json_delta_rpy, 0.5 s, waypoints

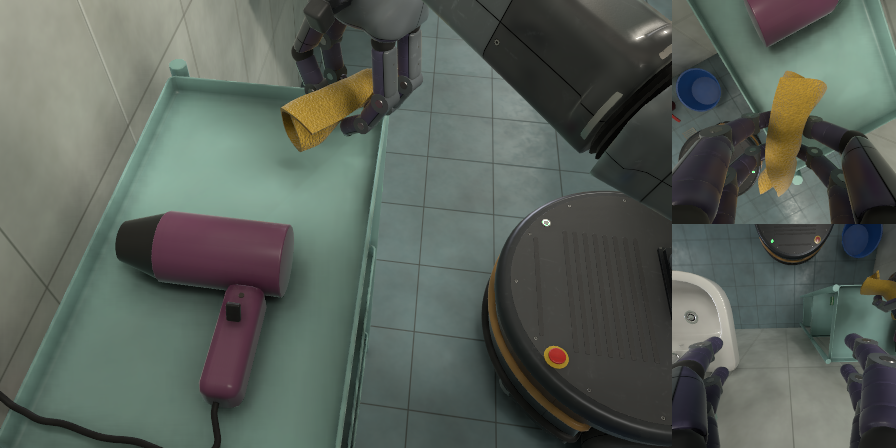R 680 -91 1123, 0 0 -100, 0 100 0, 151, tips 22 -87 176, 22 87 176, -22 87 176, -22 -87 176. L 599 213 911, 13 10 -99, 87 -49 7, 15, tips 22 17 176, 22 -17 176, -22 -18 175, -22 18 176. Camera 538 698 1356, 9 -58 -81, -99 -15 -1

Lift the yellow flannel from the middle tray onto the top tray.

{"right": {"position": {"x": 0.4, "y": 0.3, "z": 0.0}, "rotation": {"roll": 0.0, "pitch": -0.1, "yaw": 0.0}}, "left": {"position": {"x": -66.1, "y": -5.9, "z": 3.2}, "rotation": {"roll": 5.8, "pitch": -3.3, "yaw": -19.6}, "thumb": {"thumb_x": 0.0, "thumb_y": -0.6, "thumb_z": -0.5}, "index": {"index_x": 0.0, "index_y": 0.4, "index_z": -0.4}, "middle": {"middle_x": 0.0, "middle_y": 1.2, "middle_z": 0.2}, "ring": {"ring_x": 0.0, "ring_y": -0.9, "ring_z": -0.1}}}
